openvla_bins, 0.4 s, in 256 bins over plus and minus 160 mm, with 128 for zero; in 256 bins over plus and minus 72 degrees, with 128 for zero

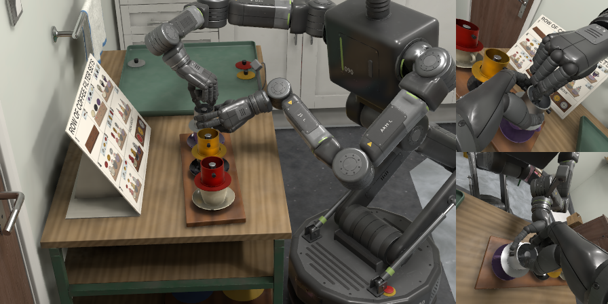R -66 -133 1903, 3 84 55, 97 11 -21, 8, tips 15 31 124, 15 63 126, 6 44 74, -10 40 66, -21 39 60. L -65 -102 1919, -79 10 61, 49 -50 72, 51, tips 16 -12 124, 25 -77 125, 6 -78 125, -10 -43 56, -22 -42 51. Base. Camera 1099, -2 -83 -56

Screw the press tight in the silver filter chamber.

128 130 130 127 83 97 19 128 128 128 128 128 128 128 128 128 128 128 128 128 128 128 128 128 128 128 128 128 95 128 128 128 128 128 128 128 128 128 128 128 128 128 128 128 128 128 128
